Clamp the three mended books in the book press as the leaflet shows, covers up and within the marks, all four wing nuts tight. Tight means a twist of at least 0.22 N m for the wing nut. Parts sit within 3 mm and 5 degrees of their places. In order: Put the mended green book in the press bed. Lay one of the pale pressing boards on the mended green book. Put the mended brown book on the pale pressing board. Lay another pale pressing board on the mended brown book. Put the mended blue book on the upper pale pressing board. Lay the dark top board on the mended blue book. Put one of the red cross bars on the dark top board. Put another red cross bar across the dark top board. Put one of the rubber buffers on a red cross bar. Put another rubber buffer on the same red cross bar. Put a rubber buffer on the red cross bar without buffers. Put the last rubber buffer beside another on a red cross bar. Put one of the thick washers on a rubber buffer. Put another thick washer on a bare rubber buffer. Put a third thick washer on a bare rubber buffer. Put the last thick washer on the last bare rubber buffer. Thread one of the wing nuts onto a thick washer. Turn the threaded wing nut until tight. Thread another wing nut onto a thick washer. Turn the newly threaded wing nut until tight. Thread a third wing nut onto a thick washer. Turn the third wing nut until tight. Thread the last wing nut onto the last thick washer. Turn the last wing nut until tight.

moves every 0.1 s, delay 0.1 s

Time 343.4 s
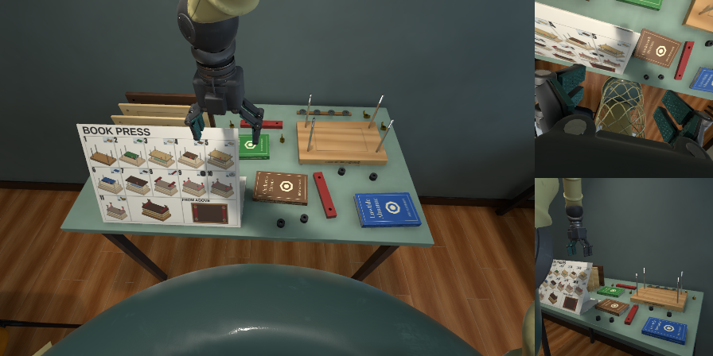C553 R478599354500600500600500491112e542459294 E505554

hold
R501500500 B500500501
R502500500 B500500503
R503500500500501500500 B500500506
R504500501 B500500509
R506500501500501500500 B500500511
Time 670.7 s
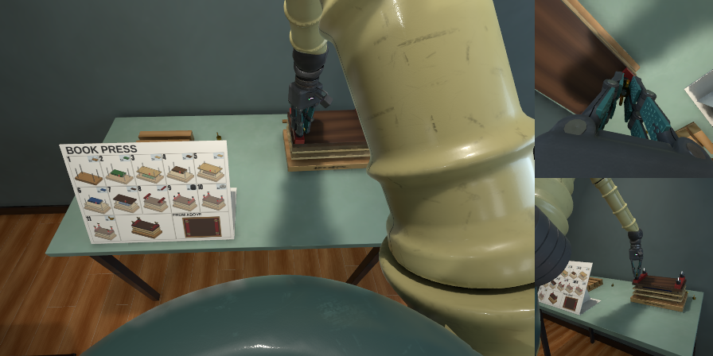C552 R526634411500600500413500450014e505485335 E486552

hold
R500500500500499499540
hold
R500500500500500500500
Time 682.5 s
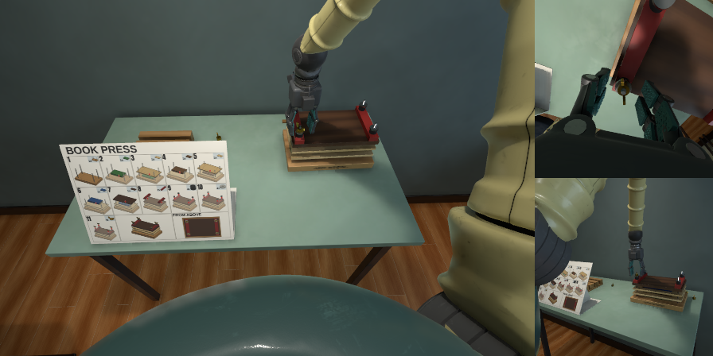C552 R526634411500600500597500525054e566484345 E486552

R501500499500449500500
R500500499500448500500
R499500500500448500500e536522506
R499500500499449500500e535523506
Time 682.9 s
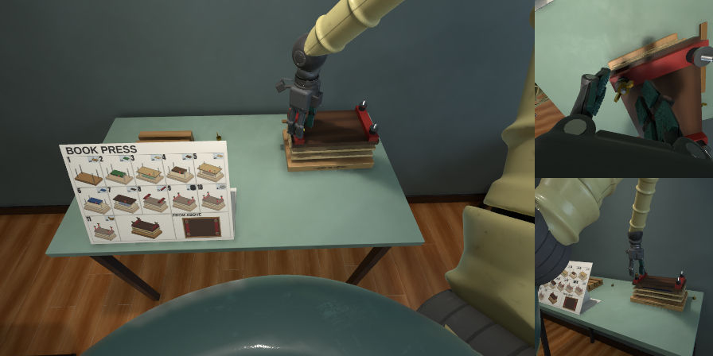C552 R526634411501600500549499587054e583492348 E486552

R500500500499449500500e531522505
R499500500500449500500e528522504
R499499499500449500500
R499499499500448500500
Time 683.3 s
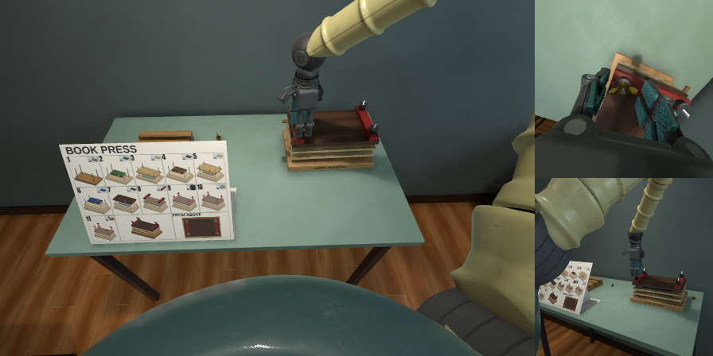C552 R526634411501600500473500596054e597501350 E486552

R499500500500448501500
R500500500499448500500e521522504
R500500500500448500500e520522503
R500500500500449500500e517519502
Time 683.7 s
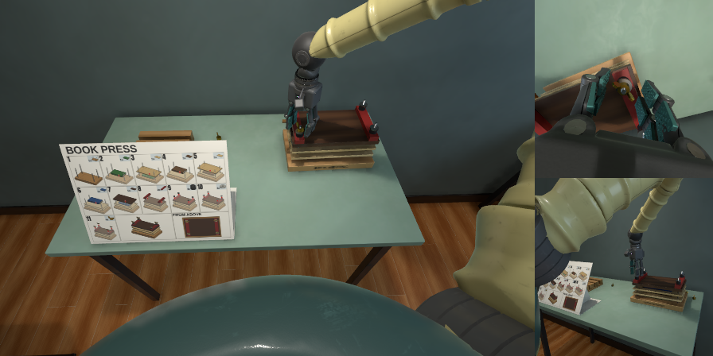C552 R526634411501600500412501548054e606510352 E486552

R499500499500448500500e514517502
R499499500500451500500e512515502
R500500500500462500500
R500500500500476500500
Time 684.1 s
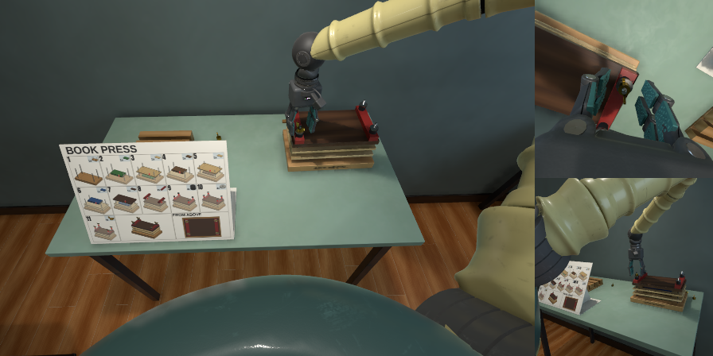C552 R526634411501600500404501472054e613518353 E486552

R499500499500488500500
hold
hold
hold
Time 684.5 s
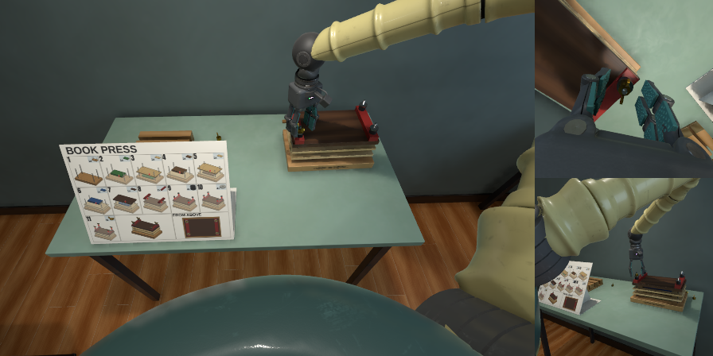C552 R526634411500600501413501451054e614520353 E486552

R500500500500501500482
hold
R499500499
hold
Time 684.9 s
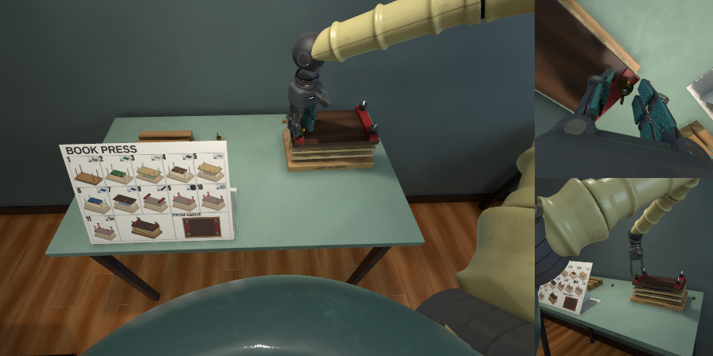C552 R526634411500600501413501451036e614520353 E486552

hold
R500500499500500500464
hold
R499499500
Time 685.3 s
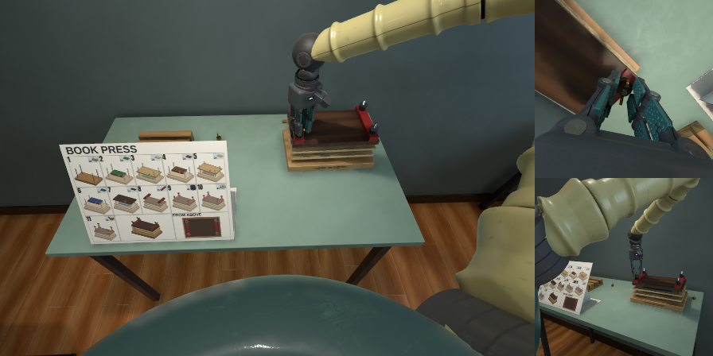C552 R526634411500600501413501451015e614519353 E486552

hold
R500499500500501500500
R499500500500508500500
R499500500500517500500
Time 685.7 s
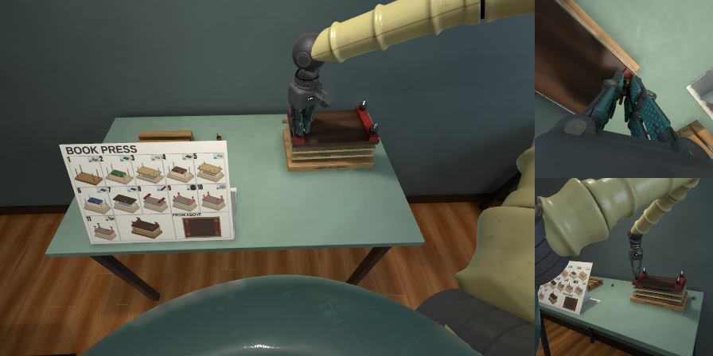C552 R526634411500600500412500453014e614520353 E486552

R499500500500531500500e494493500
R499500500500543500500e492490499
R499500500500548500500e488486498
R499500500500549500500e486484498
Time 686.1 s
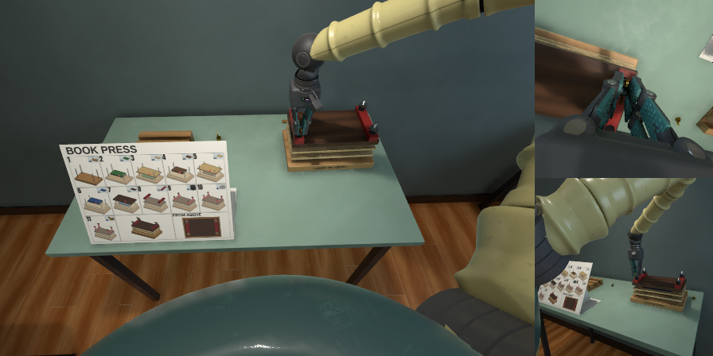C552 R525634411500600500400500504014e611516352 E486552

R499500501500549500500e485483498
R499500501500549500500e483482498
R500500500500549500500e482481497
R500500500500549499500e480480497
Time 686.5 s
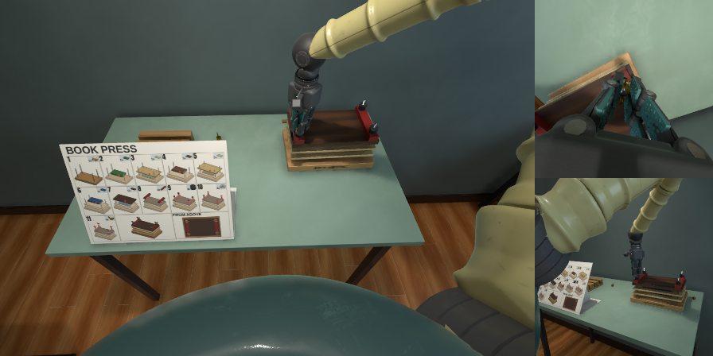C551 R525634411500600500429500571014e605509352 E486552

R499500500500549499500e478480497
R499500500500549499500e475480497
R499500500500550499500e472479496
R499499500500549499500e471479496
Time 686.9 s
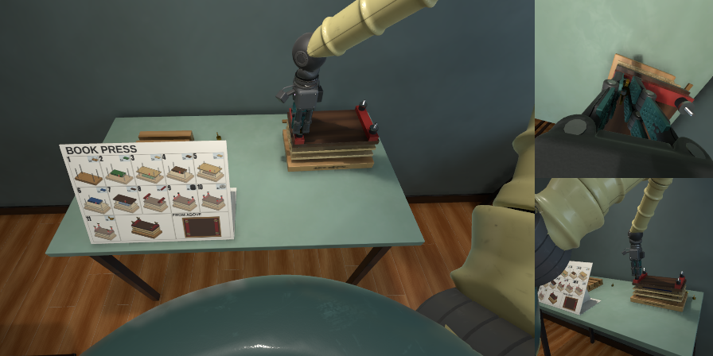C552 R525634411500600500498500600014e596500350 E486552

R499500500500548499500e469479495
R500500500501548499500e467480495
R500500500501549499500e466481494
R500500500500547500500e464482494
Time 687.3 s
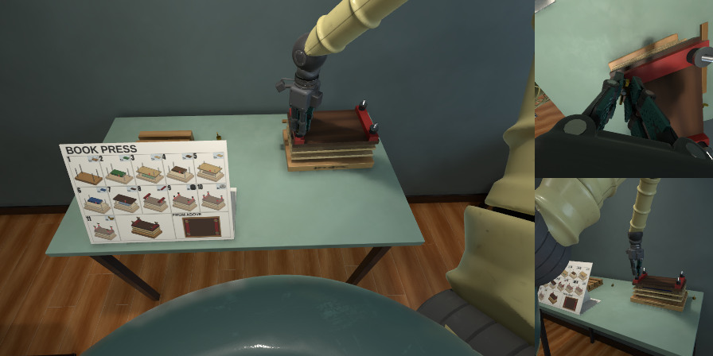C552 R526634411500600500566500575014e583492348 E486552

R500500500500537500500e470487496
R499500500500524499500e480492498
R499500500500512499500
hold
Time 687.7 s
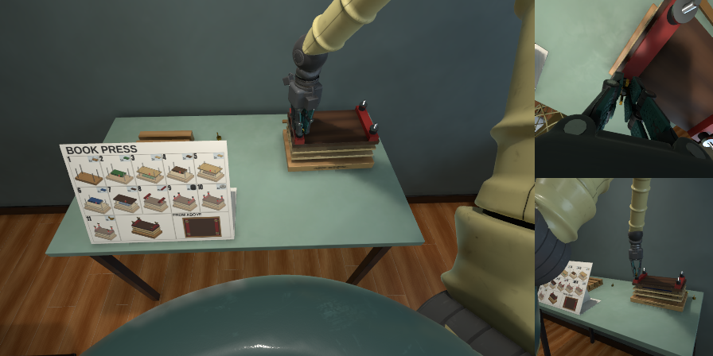C552 R526635411500600500593500536014e572486346 E486552

hold
R500500500500522500500
R500500500500541500500
R499500501500530499500
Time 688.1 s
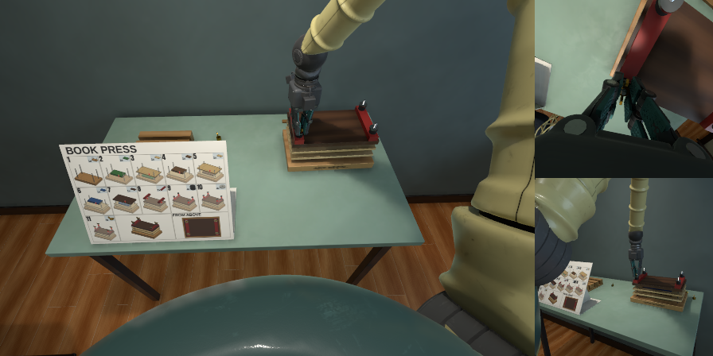C552 R525635411499600500599501513014e568485346 E486552

hold
hold
R500500500501522500500
R500500500501541500500e471493495
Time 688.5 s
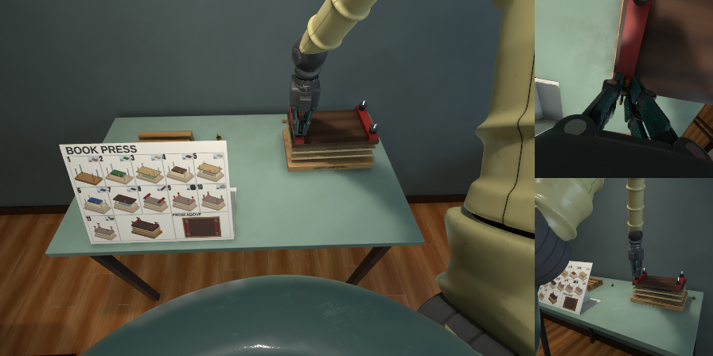C552 R525635411500600500600500491014e561483345 E486552

R500500500500530499500
R500500500500510499500
hold
hold
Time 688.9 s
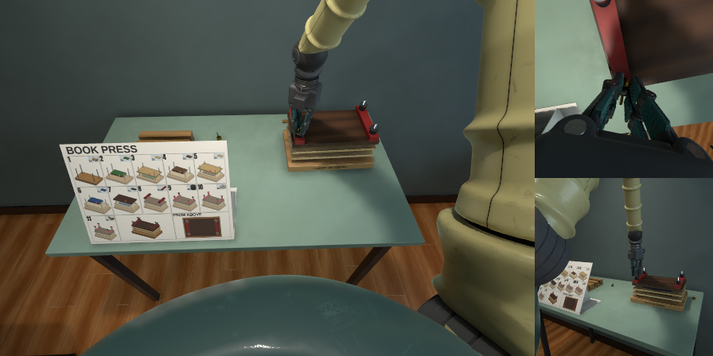C552 R526635411500600500590500457014e553481343 E486552

R500500500500522500500
R500499500500541500500
R500499500500529499500
R500499500500510499500
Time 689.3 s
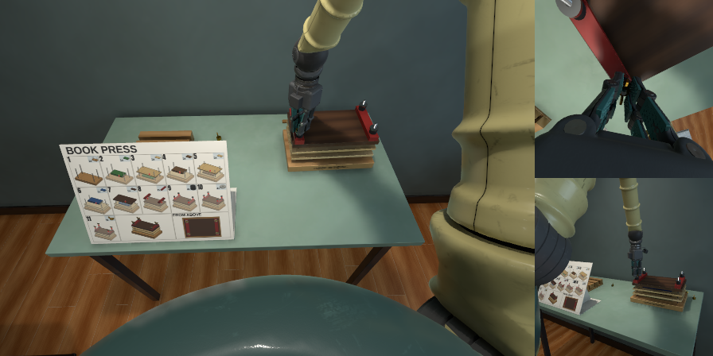C552 R526635411500600500569500428014e547480342 E486552

hold
hold
R500499500501507500500
R500499500501512500500
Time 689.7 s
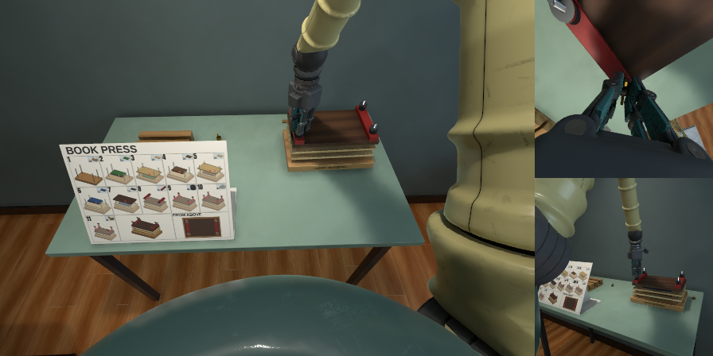C552 R526635411500600500566500425014e545480342 E486552

R500499500500509500500
hold
hold
R500499500500508500500
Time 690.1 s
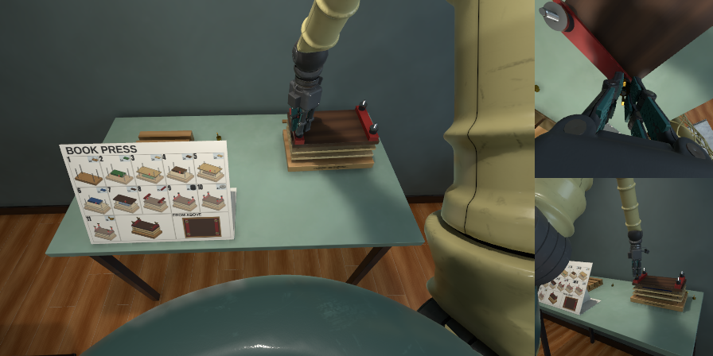C552 R526635411500600500559500419014e542480341 E486552

R499499500500514500500
R499499500500514499500
R499499500500513500500
R499499500501511500500
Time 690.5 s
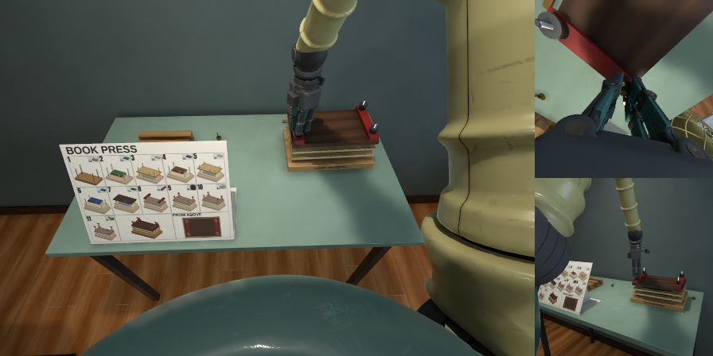C552 R526635411500600500548499412015e539480341 E486552

R500499500
hold
hold
R500499500500505500527
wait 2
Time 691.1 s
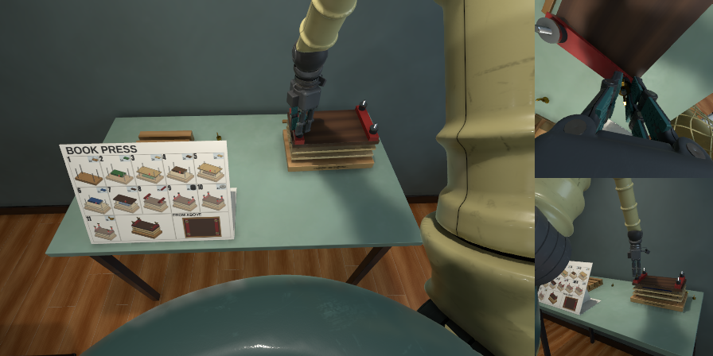C552 R526635411500600500545500411017e538480341 E486552

hold
hold
hold
hold
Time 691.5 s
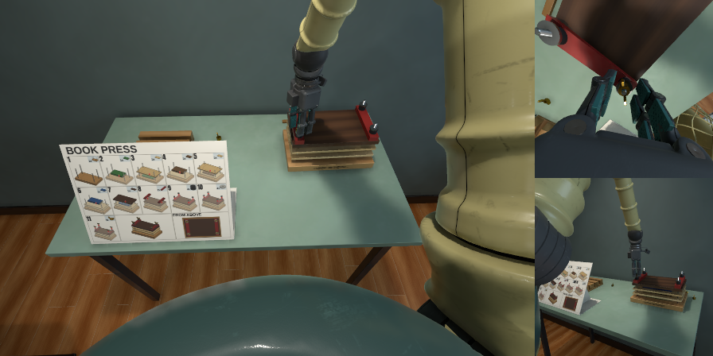C552 R526634411500600500543500410044e538480341 E486552

hold
hold
hold
R500489500e504494494
R501478502e507489489
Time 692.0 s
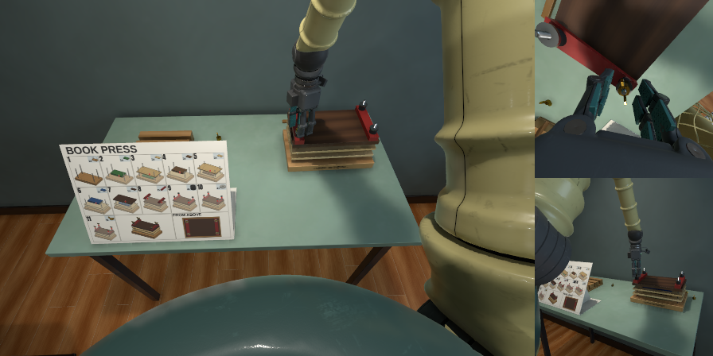C552 R526634411500600500541500409044e538480341 E486552

R509473510500499500500
R518476518500497500500
R524487523500491500500
R525496524500486500500
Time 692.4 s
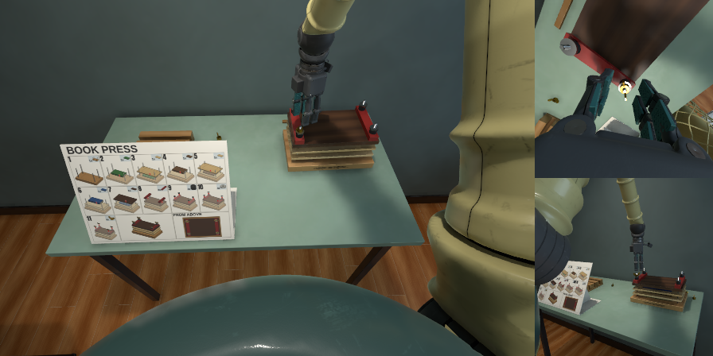C551 R530624415500600500543500410044e543476338 E486552

R523499521500484500500
R521499519500483500500
R519499518500482500500
R519500520500483500500
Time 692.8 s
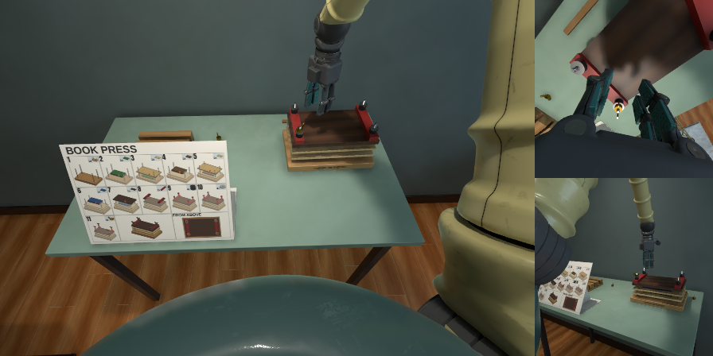C552 R540623425500600500563500423044e555480342 E486552

R520500521500483499500
R520500521501482499500e527514509
R520500521501482500500e529514508
R522499520500483500500e526515508
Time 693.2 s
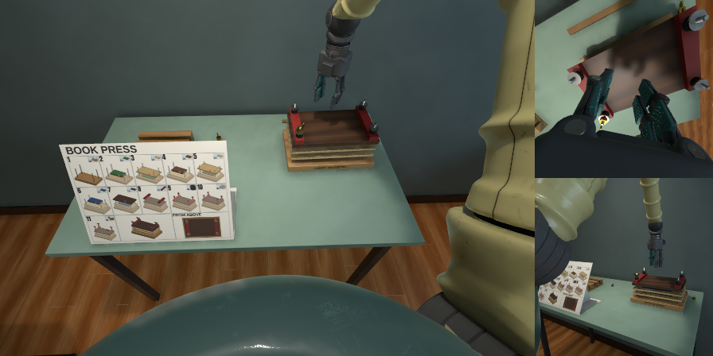C552 R549623434501600500582499443044e567485346 E486552

R521499520500483500500
R520500520500483500500
R521500520501483500500
R522500520501483500500
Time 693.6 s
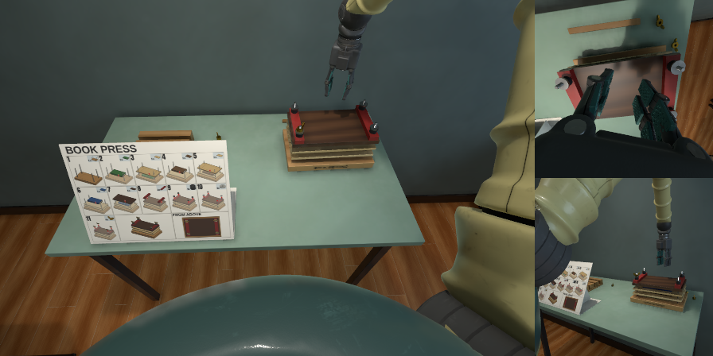C552 R558623443500600499594500466044e578492350 E486552

R522500519500483500500
R522500520500483500500
R521500521500483500500
R522500522501482500500
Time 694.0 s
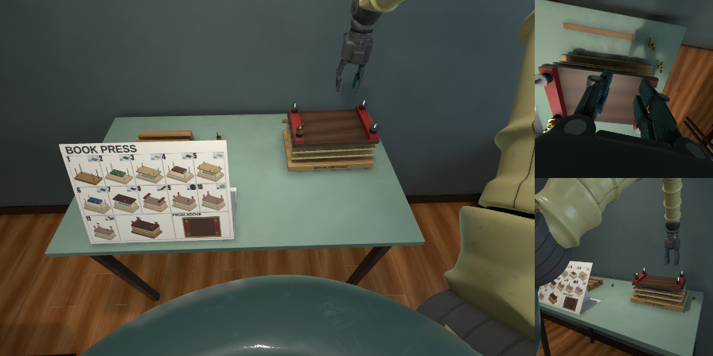C552 R568623452500600500600500492044e587500353 E486552

R521500521501483500500
R520501519500483499500
R518505518500483499500
R516512517501485500500
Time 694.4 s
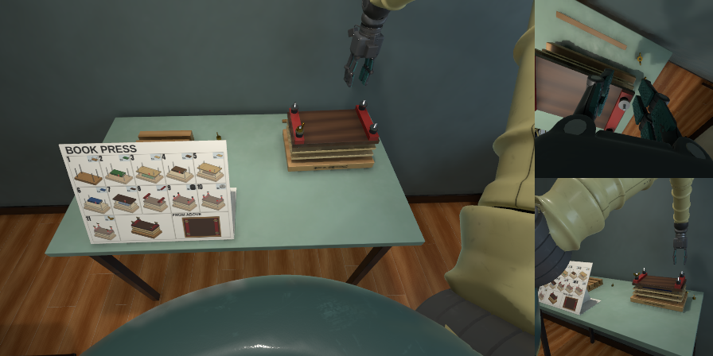C552 R578623461500600499598500520044e593509357 E486552

R513523513501487500500e511526510
R510533510501489500500
R507542506501490500500
R505545504501490500500
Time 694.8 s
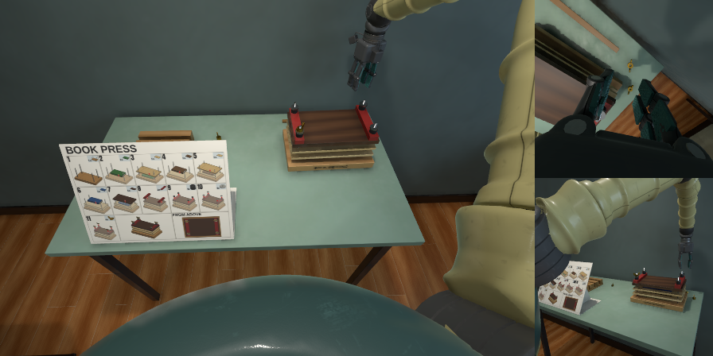C552 R584633468500600500592500539044e597520362 E486552

R505547504500491500500
R505547505500492500500
R504544504501494500500
R503538502501497500500
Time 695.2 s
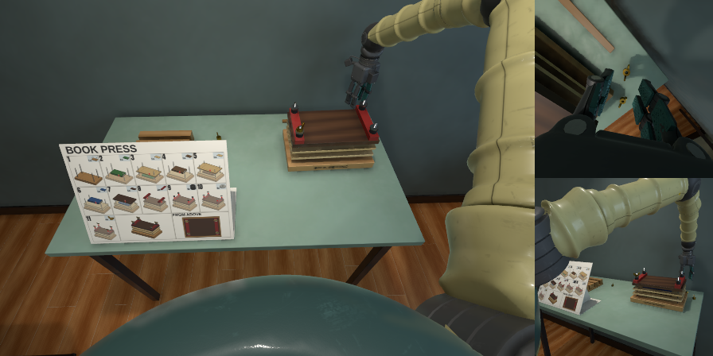C552 R587654470500600499585500552044e597534367 E486552

R501528500
R499519499e501513503
R499510499
hold
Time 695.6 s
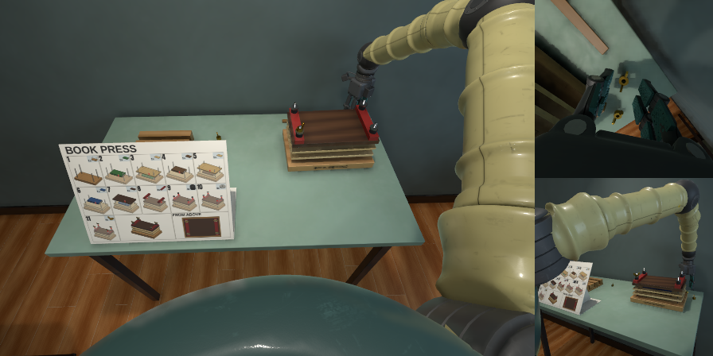C552 R588667471500600500584500555044e597544370 E486552

hold
hold
hold
R499499499
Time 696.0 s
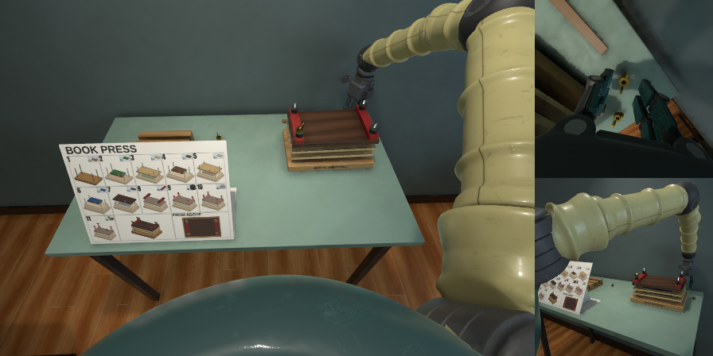C552 R588668471500600500584500555044e597544370 E486552

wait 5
R499498499
hold
hold
hold
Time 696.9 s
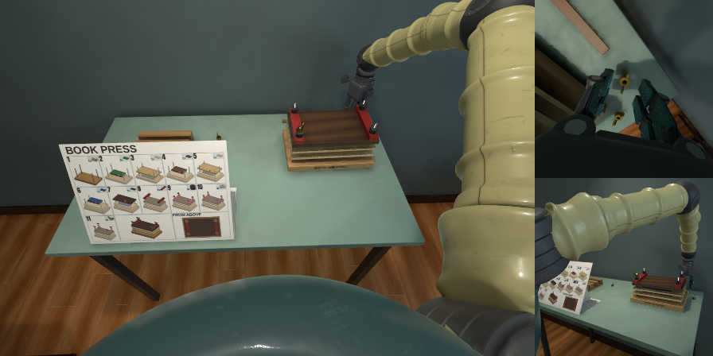C552 R588668470500600500584500554044e597544370 E486552

R500508500500499500496
R500515501500499500492
R500516501
R499511501500501500496
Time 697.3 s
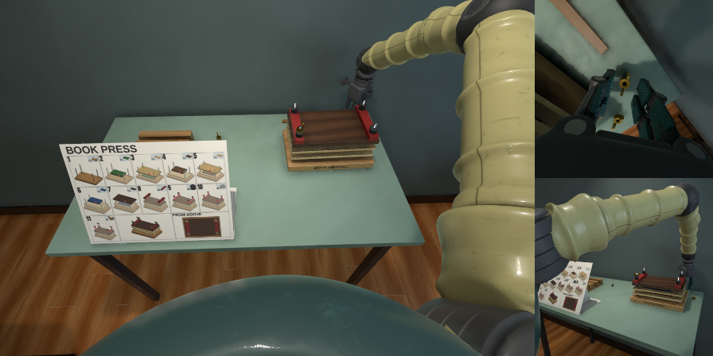C552 R588671471500600500583500555036e597546371 E486552

R499506500
R499503499
R499502500
hold
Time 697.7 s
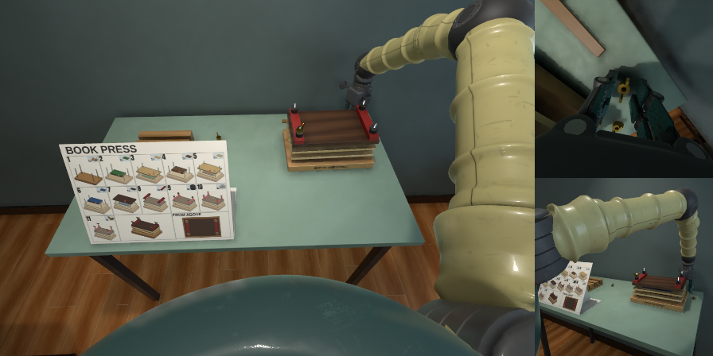C552 R588675471500600500584500555032e596549372 E486552

hold
R500498499501500500496
hold
hold
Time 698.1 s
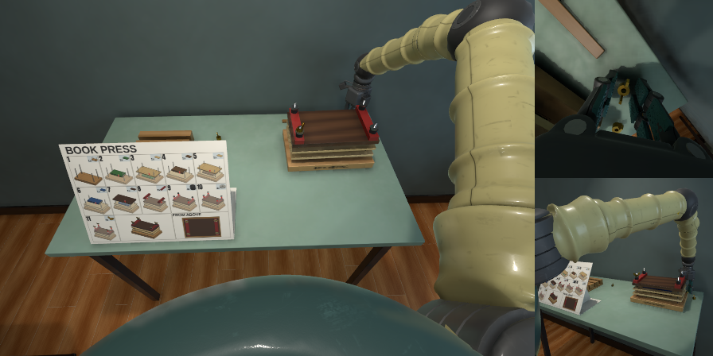C552 R588675471500600500584500555028e596549372 E486552

hold
R499500500500500499472
hold
hold
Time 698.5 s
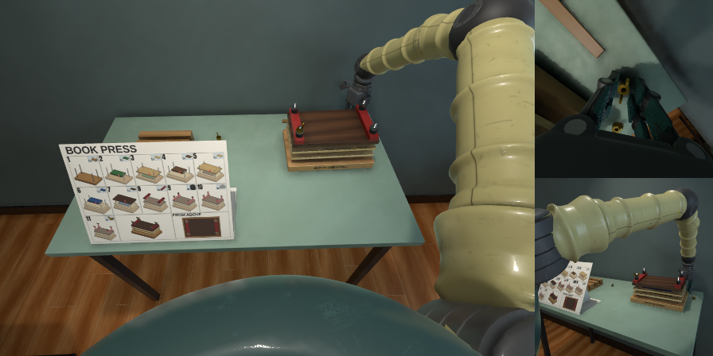C552 R587675471500600500584499555016e595549372 E486552

R500499499
hold
hold
hold
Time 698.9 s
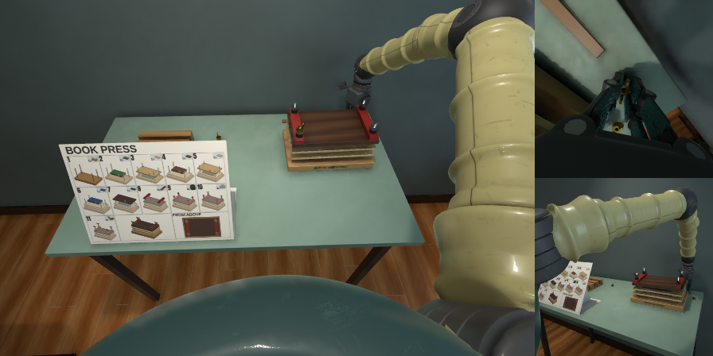C552 R588675471501600500584499555014e595549372 E486552

R500487500
R500474500
R499461499
R499453497
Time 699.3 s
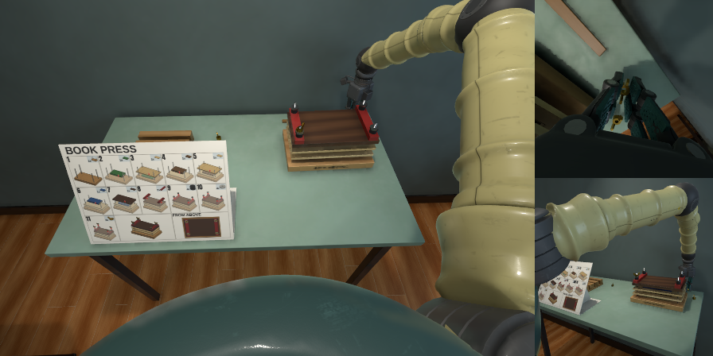C552 R588668471501600501584499555014e596545371 E486552

R499450496499501500500e508471488
R500451495
R499451494499501500500
R497450492500502500500
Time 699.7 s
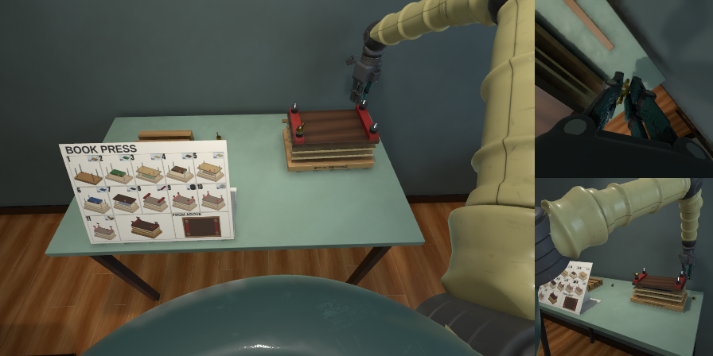C552 R588647469500600500584499554014e599531365 E486552

R495454487
R494461480499501500500
R493471470499502500500e511468478
R494478462499502500500e514467474
